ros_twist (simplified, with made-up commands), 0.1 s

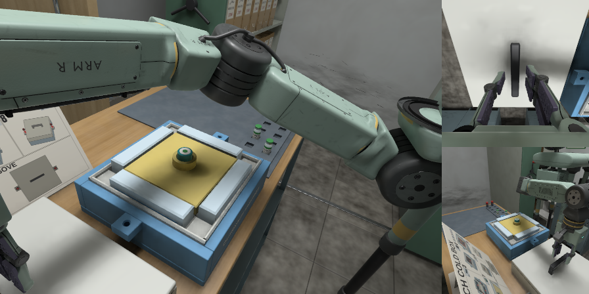R 631 471 940, 0 0 -100, 0 -100 0, 40. Base. Camera 382 494 1260, 31 -75 -58, -87 -47 13

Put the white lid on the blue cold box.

twist: {linear: {x: -0.001, y: 0.000, z: -0.059}, angular: {x: 0.00, y: 0.00, z: 0.00}}
gripper: {position: 0.040}
cmd_vel: {linear: {x: 0.000, y: 0.000}, angular: {z: 0.00}}
